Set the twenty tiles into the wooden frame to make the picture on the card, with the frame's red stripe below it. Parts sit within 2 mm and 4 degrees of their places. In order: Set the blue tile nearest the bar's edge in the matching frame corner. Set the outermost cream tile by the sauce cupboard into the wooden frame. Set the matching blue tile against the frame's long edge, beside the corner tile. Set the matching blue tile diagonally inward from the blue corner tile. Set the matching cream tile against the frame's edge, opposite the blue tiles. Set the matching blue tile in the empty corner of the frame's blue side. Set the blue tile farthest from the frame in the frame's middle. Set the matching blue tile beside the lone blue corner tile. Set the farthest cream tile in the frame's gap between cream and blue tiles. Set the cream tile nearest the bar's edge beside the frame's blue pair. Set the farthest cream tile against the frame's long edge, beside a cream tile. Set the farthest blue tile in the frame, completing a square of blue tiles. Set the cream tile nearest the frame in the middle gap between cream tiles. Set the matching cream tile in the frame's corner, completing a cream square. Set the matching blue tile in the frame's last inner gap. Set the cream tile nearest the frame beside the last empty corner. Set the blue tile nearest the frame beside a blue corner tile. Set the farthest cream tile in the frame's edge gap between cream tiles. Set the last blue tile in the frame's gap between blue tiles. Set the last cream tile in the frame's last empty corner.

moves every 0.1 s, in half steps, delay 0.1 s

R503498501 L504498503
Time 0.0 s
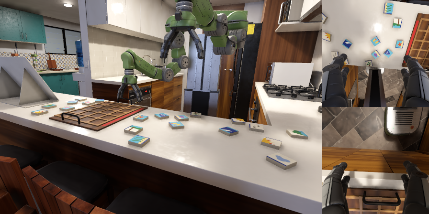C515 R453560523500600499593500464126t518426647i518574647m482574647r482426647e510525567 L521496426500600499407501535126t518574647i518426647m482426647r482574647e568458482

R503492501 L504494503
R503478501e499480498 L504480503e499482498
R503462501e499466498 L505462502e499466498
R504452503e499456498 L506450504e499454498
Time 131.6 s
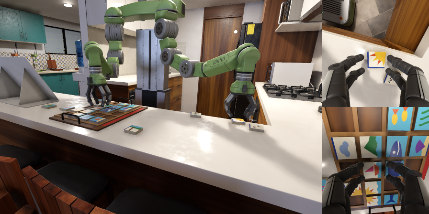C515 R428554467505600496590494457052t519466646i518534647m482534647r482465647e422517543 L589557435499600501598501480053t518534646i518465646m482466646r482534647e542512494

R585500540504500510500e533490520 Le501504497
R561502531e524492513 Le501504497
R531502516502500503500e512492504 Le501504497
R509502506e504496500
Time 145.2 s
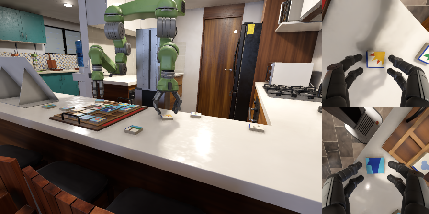C515 R405555520499600499525499403059t519462647i518538647m482538646r482462646e422519591 L510558444499600501598501519059t518538647i518462647m482462647r482538646e508521517

L500528500
L501524502
L501516502
L501506502
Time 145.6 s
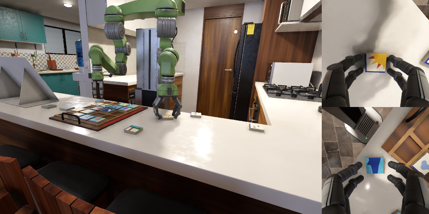C515 R405555519499600499525499403059t519462647i518538647m482538646r482462646e422519591 L510563443499600501598501519059t518538647i518462647m482462647r482538646e508524517

hold
hold
L499498505t500497500i500503500m500503500r500497500
L500496507t500495500i500505500m500505500r500495500
L499496505t500495500i500505500m500505500
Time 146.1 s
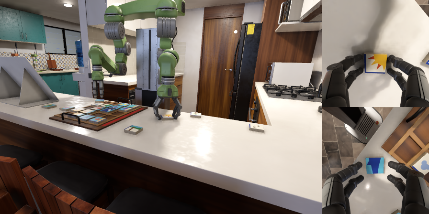C515 R405555520499600499525499403059t519462647i518538647m482538646r482462646e422519591 L510564444499600501598501519057t518536647i518463647m482463647r482537646e508525518

Lt500495500i500505500m500505500r500495500e500494504
L499500503t500495500i500505500m500505500r500495500
L499498503t500497499i500505499m500505499
L499490503t500491498i500514497m500514497r500487498
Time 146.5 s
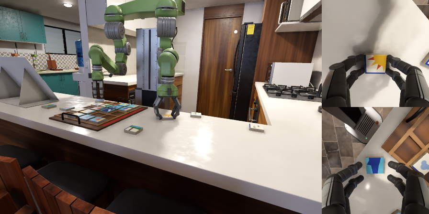C515 R405555519499600499525499403059t519462647i518538647m482538646r482462646e422519591 L509563444499600501598501519049t518532647i518467647m482467647r482533647e508524518

L498480501t500484496i500523494m500523494r500478494
L494464501t500483495i500524493m500524493r500476493
L487454501500502500500r500477493
L468462501500504500500
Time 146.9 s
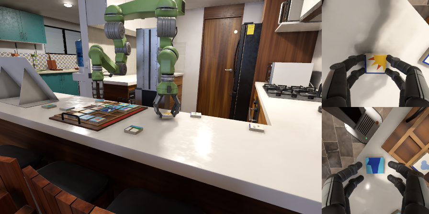C515 R405555519499600499525499403059t519462647i518538647m482538646r482462646e422519591 L509558444499600500598501519046t518531646i518469646m482469647r482531646e508520517

L450480502500508500500
L428492502500512500500
L411496500500514500500
L400498500500516500500
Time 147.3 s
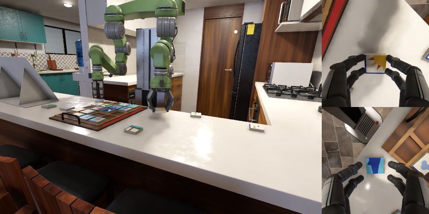C515 R405555520499600499525499403059t519462647i518538647m482538646r482462646e422519591 L497555444500600501599500512046t518531646i518469646m482469646r482531646e505519516

L398498501500516500500
L395496501499516503500
L395498501499516503500
L393500502499518503500
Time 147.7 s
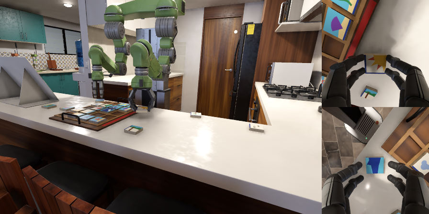C515 R405555519499600499525499403059t519462647i518538647m482538646r482462646e422519591 L475555443500600501600500501046t518531646i518469646m482469646r482531646e498519511

L394500504501518502500
L394498504501516502500
L395496501499516503500
L394496499498516501500
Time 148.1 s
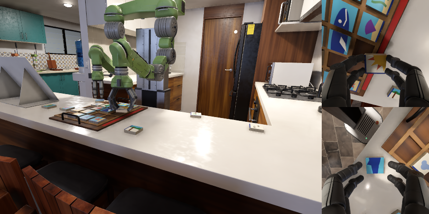C515 R405555520499600499525499403059t519462647i518538647m482538646r482462646e422519591 L453555443500600501599500489046t518531646i518469646m482469646r482531646e489518505

L393498497498518501500
L393498497499518503500
L394498499499518503500
L397496500498516501500
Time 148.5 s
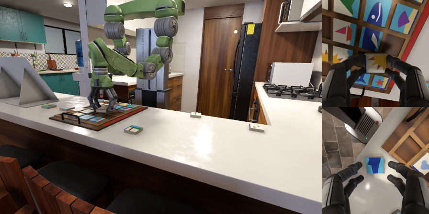C515 R405555520499600499525499403059t519462647i518538647m482538646r482462646e422519591 L431555443501600502597500477046t518531646i518469646m482469646r482531646e476514499

L397494500497516502500
L397494500496516500500
L398496499492516498500
L408498500490516495500
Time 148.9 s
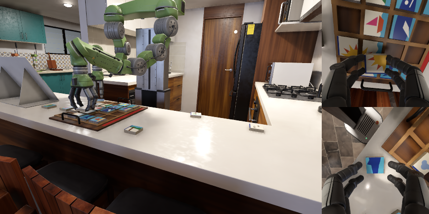C515 R405555520499600499525499403059t519462647i518538647m482538646r482462646e422519591 L409555443503600500594498466046t518531646i518469646m482469646r482531646e461506495

L423496500490514495500
L445496498491508496500
L466496498492504498500
L486500499
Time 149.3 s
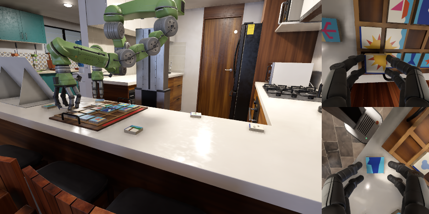C515 R405556520499600499525499403059t519462647i518538647m482538646r482462646e422519591 L394555442507600493591491459046t518531646i518469646m482469646r482531646e451497494

L497500499498502501500
hold
hold
L503498501498500501500
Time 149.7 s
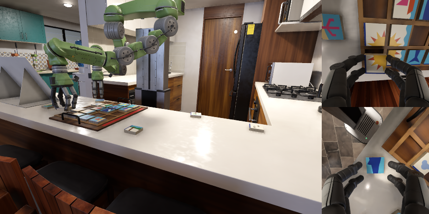C515 R405555520499600499525499403059t519462647i518538647m482538646r482462646e422519591 L393555442507599492590490458046t518531646i518469646m482469646r482531646e451496494

hold
hold
hold
hold
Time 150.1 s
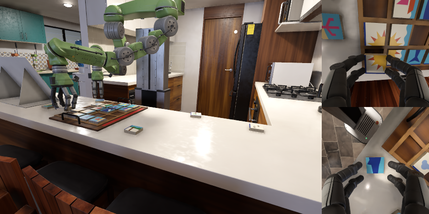C515 R405555520499600499525499403059t519462647i518538647m482538646r482462646e422519591 L393555442507599492590490458046t518531646i518469646m482469646r482531646e451497494

L504498500
L506498499
hold
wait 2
R504510502 L503506505e500516500
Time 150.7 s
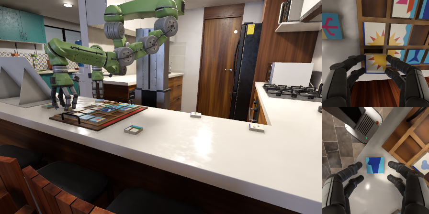C515 R405555520499600499525499403059t519462647i518538647m482538646r482462646e422519591 L393555442507599492590490458046t518531646i518469646m482469646r482531646e451497494

R505520504500502500500 L502514508
R507528503e500514504 L502520508500502500500
R504526500e500506504 L501512502
R504524502 L504514502
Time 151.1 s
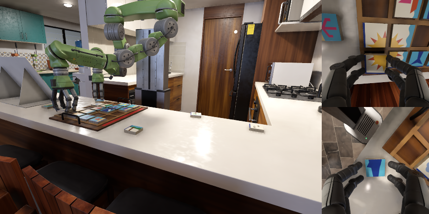C515 R405561520499600499524499403059t519462647i518538647m482538646r482462646e422522592 L393558443507599491590490457046t518531646i518469646m482469646r482531646e451500495

R503516501 L504510502
L502504508
L502502511
L501502506505500501500
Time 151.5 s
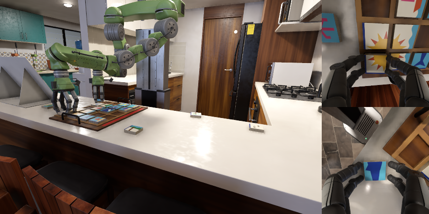C515 R405563520499600499524499403059t519462647i518538647m482538646r482462646e422523592 L393560443507599491590490457046t518531646i518469646m482469646r482531646e452501495

L503504501513498502500
L502504499511498503500
hold
hold
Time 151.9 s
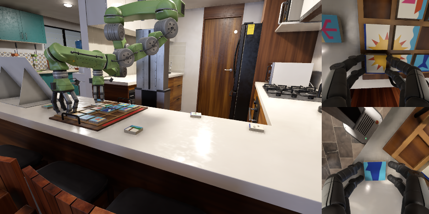C515 R406563520499600499524499403059t519462647i518538647m482538646r482462646e422523592 L393560443505600498590494457046t518531646i518469646m482469646r482531646e451499493

hold
hold
R503500501
hold
R503500501
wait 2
R500500500t500505500i500495500m500495500r500505500 Lt500492499i500511498m500512498r500488498
R498500501 Lt500499500i500501500m500501500r500499500
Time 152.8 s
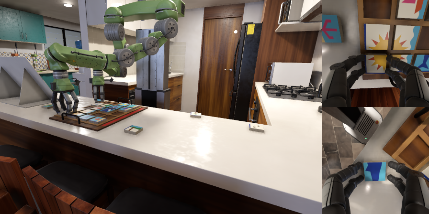C515 R406563520499600499524499403059t519462647i518538647m482537646r482462646e422523592 L393560443505600498590494457046t518531646i518469646m482469646r482531646e451499493

Rt500505500i500495500m500495500r500505500 Lt500501500i500499500m500499500r500501500
Rt500505500i500495500m500495500r500505500 Lt500501500i500498500m500498500r500501500
Rt500503500 Lt500501500i500498500m500498500
R503496501t500508498i500487497m500488497r500512497 L501498502
R503488501t500515496i500478494m500479494r500521494 L501492502t500500499
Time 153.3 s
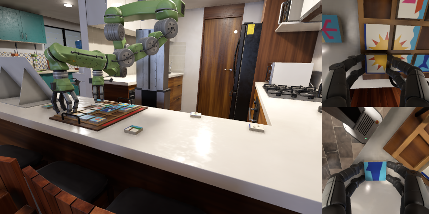C515 R405563520499600499524499403049t519468647i518533647m482533647r482468647e422523592 L393560443505600497590494457051t518534647i518468646m482468646r482534647e451499493

R502476499t500517495i500476493m500476493r500524493 L504486502
R502462496r500523494 L514476496500494500500i500499500m500499500
R505452490500496500500 L529470489501488502500
R512462474501490502500 L555474478500474504500t500500501
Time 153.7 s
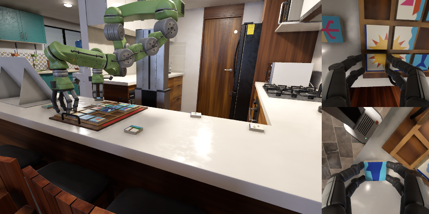C515 R405557519499600499524499403046t519469646i518531646m482531646r482469646e422519590 L394557443505600498591494460052t518534646i518466646m482466646r482534647e453500493

R518478456501484502500e489472460 L578488466501462506500r500501500e526522493
R523492434500478500500e487474445 L593494460502454508500e556534484
R527494418498474501500 L597494455502450508500
R533498407498470501500 L598502457503450505500
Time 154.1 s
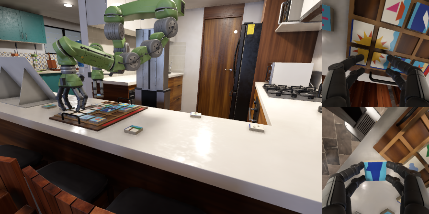C515 R408554509499600500536500407046t519469646i518531646m482531646r482469646e419514579 L409554436501600499599499486052t518534647i518466646m482466646r482534647e464507491

R536496405498468501500 L592500458503450501500
R535498404497466499500 L592502458502450499500
R534498402497466499500 L594500459500450500500
R534498402497466499500 L595498461500450500500
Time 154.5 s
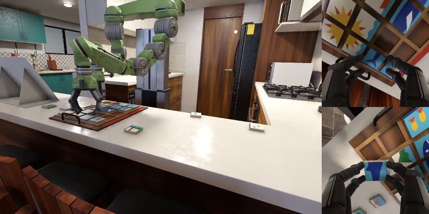C515 R415554489499600500556501417046t519469646i518531646m482531646r482469646e419513560 L428555426499600501598501522052t518534647i518466646m482466646r482535647e474511488

R532498403497466499500 L595498461499450498500
R529498402497466499500e509472410 L594500459501450497500e522504489
R527500402497468502500e510468409 L594500454502450499500e537500475
R528498403496468505500 L594502454500450500500e537498473
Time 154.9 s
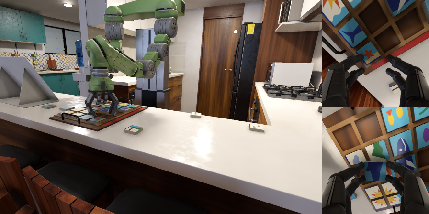C515 R422554468499600500574501433046t519469646i518531646m482531646r482469646e421507541 L448555418499600500584501555052t518534647i518466646m482466646r482535647e483513484

R530496407498468508500 L595500456499450498500e538496474
R529494417497470511500 L594500459499452498500e539492476
R526496431497476511500 L593498460500452500500
R516498450498482508500 L579502468500460500500
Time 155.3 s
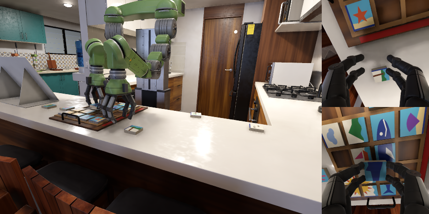C515 R427554450492600500586507450046t519469646i518531646m482531646r482469646e425500525 L468556408499600500560501580052t518534647i518466646m482466646r482535647e491512479

R509498469497488507500 L558504476499468498500
R502498485498494504500 L530502488499482498500
L511500498499492498500
hold
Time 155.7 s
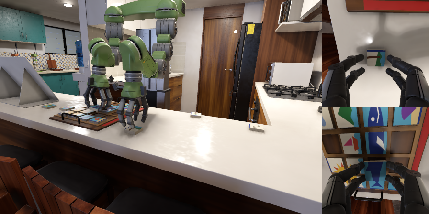C515 R429554443488599499589510457046t519469646i518531646m482531646r482469646e427498521 L479557403499600500543500590052t518534647i518466646m482466646r482535647e495511477

hold
R499498503498500501500
hold
hold
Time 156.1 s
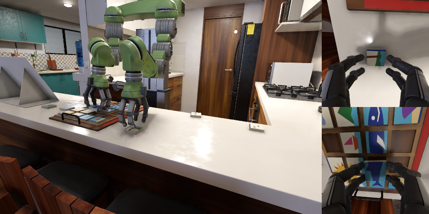C515 R429554443488599498589510456046t519469646i518531646m482531646r482469646e427498521 L478557403499600500542501591052t518534647i518466646m482466646r482535647e495511477

hold
R498498504
R496498505 L494496506
hold
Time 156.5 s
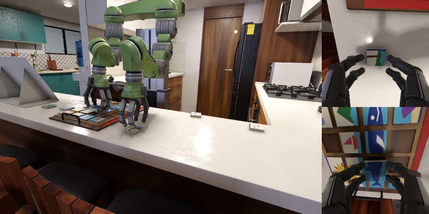C515 R429554443488599498589510456046t519469646i518531646m482531646r482469646e427498521 L479557403499600500543501591052t518534647i518466646m482466646r482535647e494511477

hold
L500498504
hold
R499500503 L500502504t500504500i500496501m500496501r500503500
R501510502 L497510507
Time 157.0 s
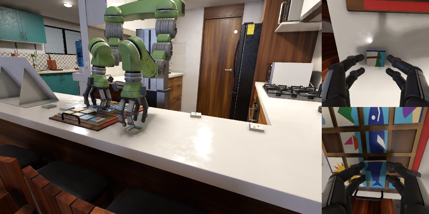C515 R429554443488599498589510456046t519469646i518531646m482531646r482469646e427498521 L478557404499600500543501590052t518534647i518466646m482466646r482535647e494511478

R501518502503500501500 L496518509m500497500r500503500
R501522502 L496524509
R499518503500500500500 L497524507
R499514503 L498520504
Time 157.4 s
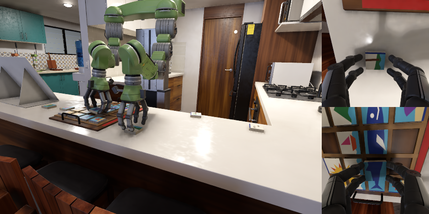C515 R429558443487599500589511457046t519469646i518531646m482531646r482469646e427499520 L478561404499600500543500591059t518538647i518462647m482463647r482538647e494513479

R500508504 L500512504
R505502504 L500504504
R506502506501500497500
R502504503505500492500
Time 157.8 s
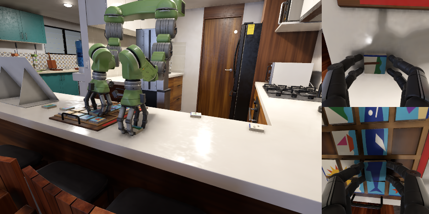C515 R430559443487599499589511457046t519469646i518531646m482531646r482469646e427500520 L477564405499600500543501590059t518538647i518462647m482462647r482538647e494514479

R497504502505500490500
hold
R499500503501500497500
hold
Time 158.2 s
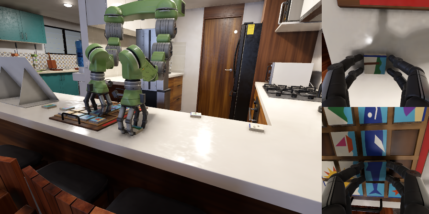C515 R430560443493600502590507457046t519469646i518531646m482531646r482469646e426499519 L477564405499600500543501590059t518538647i518462647m482462647r482538647e494514479

hold
hold
R499498503
hold
R499502503
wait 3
R499498503
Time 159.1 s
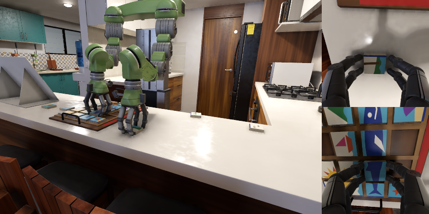C515 R430560443493600502590507457046t519469646i518531646m482531646r482469646e426499518 L477564405499600500543501590059t518538647i518462647m482462647r482538647e494514479

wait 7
Rt500515496i500479494m500479495r500522494 Lt500499500i500501500m500501500r500499500
R499500503t500507498i500489498m500490498r500511498 L499496503t500495500i500505500m500505500r500495500
Rt500499500i500500501m500500501r500500501 L498494501
Ri500501500m500501500r500499500 Lt500495500i500505500m500505500r500495500
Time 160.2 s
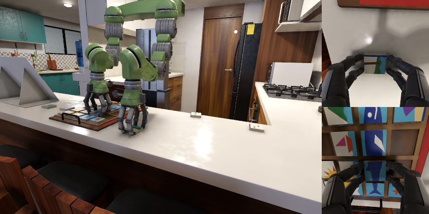C515 R430560443493600502590507457048t519467646i518531646m482531646r482467647e426499518 L477563404499600500543501590052t518534647i518466647m482466647r482535647e494514479

R498500504t500499500i500502500m500502500r500499500 L499498503t500495500i500505500m500505500r500495500
Lt500496499i500506499m500505499r500495499
R498498504 L500496504t500490498i500515497m500514497r500486497
R499492503i500501500m500501500 L500488504t500484496i500523493m500523494r500478494
R498484504500502500500i500501500r500500499 L498478504t500483495i500525492m500524493r500477493
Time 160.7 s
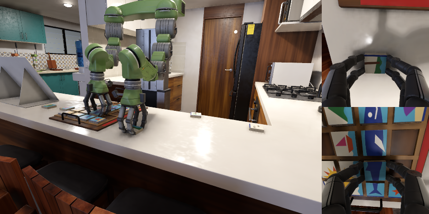C515 R430560443493600502590507457051t519466646i518533646m482533646r482466647e426499519 L477563404499600500543501590047t518532647i518468647m482468646r482532646e494514479

R493472507500506500500 L495462508500502500500i500524493
R483466515499514498500 L493454516500506500500i500523493
R469472521495526496500i500501500m500501500r500499500 L485462533500514500500
R455484530494538494500t500499500 L476478552500524500500
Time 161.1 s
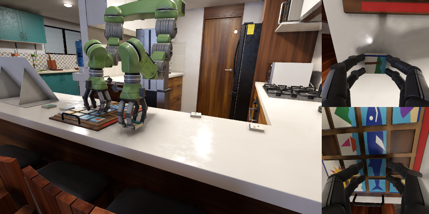C515 R428554444494600502587506451052t519466646i518534646m482534646r482466646e424499521 L477556406499600499545501589046t518531646i518469646m482469646r482531646e494513480

R447496532496546493500 L463492574500534500500
R443500533496548493500 L456496590500542500500
R443500533497550495500 L455500600502548499500
R446500535499550498500 L457502602502552499500
